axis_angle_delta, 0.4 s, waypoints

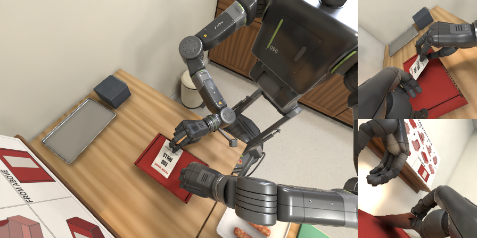R 565 77 984, 88 -1 -47, 47 0 88, 0, tips 15 42 124, 25 50 125, 6 53 124, -10 43 56, -22 41 51. L 549 206 1004, 0 0 -100, -52 85 0, 30, tips 15 -24 125, 21 -69 125, 4 -69 125, -12 -70 122, -27 -72 109. Base. Camera 638 251 1539, -22 -42 -88, -88 48 -1

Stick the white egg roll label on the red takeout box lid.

right position: -0.5 -0.3 -2.6; rotation: -0.46 0.89 0.05 0.1; gripper: 0.0; thumb: 0.4 1.7 -0.7; index: -0.4 -1.2 -0.5; middle: -0.1 -0.9 -0.5; ring: 0.0 0.0 0.0; little: 0.0 0.0 0.0
left position: 2.4 -2.4 -0.5; rotation: 0.03 0.15 0.99 0.5; gripper: 3.0; thumb: 0.0 0.0 0.1; index: 0.0 0.0 0.0; middle: 0.0 0.1 0.0; ring: 0.0 0.0 0.0; little: 0.0 0.0 0.0
base: 0.0 0.0 0.0
